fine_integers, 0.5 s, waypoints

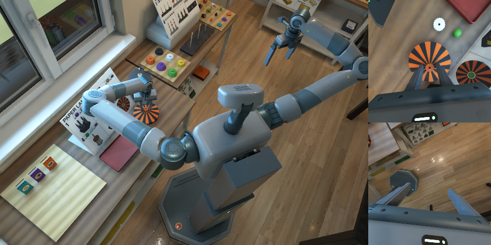R 360 -484 475, 0 0 -100, 0 -100 0, 128. L 570 178 62, 0 0 -100, 22 97 0, 42. Base. Camera -291 456 1490, 42 -28 -87, -41 -91 9
36035,-48376,47505,-31391,-15,33,12800,57028,17794,6174,-3519,-31182,-25,4184,0,0,0

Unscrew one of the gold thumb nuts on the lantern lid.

36045,-48370,47503,-31402,-14,18,12800,56935,17780,11699,-3516,-31178,13,4160,5,-9,-1
